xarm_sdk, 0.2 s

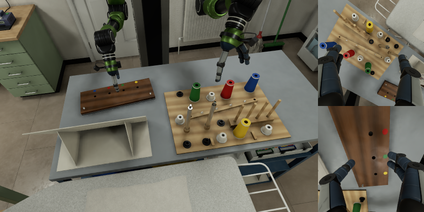R 470 -303 95, 0 0 -100, -100 0 0, 76, tips 0 -47 145, 12 46 147, -12 46 147. L 742 154 326, 28 13 -95, 42 -91 0, 126, tips 0 75 145, 12 -74 147, -12 -74 147. Base. Camera 1207 -208 813, -59 10 -80, 21 98 -4
right.set_servo_cartesian([470.0, -302.8, 94.7, -179.9, 0.1, -90.0])
right.set_gripper_position(511)
right.move_thumb(0.0, -46.9, 145.4)
right.move_index(11.5, 46.0, 146.6)
right.move_middle(-11.5, 46.0, 146.6)
left.set_servo_cartesian([741.7, 154.1, 325.8, -179.9, -18.3, 24.9])
left.set_gripper_position(850)
left.move_thumb(0.0, 75.2, 145.4)
left.move_index(11.5, -74.1, 146.5)
left.move_middle(-11.5, -74.1, 146.5)
base.move(0.0, 0.0, 0.0)

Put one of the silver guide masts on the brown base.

right.set_servo_cartesian([473.7, -301.5, 93.5, -180.0, 0.1, -90.0])
right.set_gripper_position(510)
right.move_thumb(0.0, -47.1, 145.3)
right.move_index(11.5, 45.6, 146.6)
right.move_middle(-11.5, 45.6, 146.6)
left.set_servo_cartesian([745.9, 156.0, 323.1, -180.0, -18.1, 25.0])
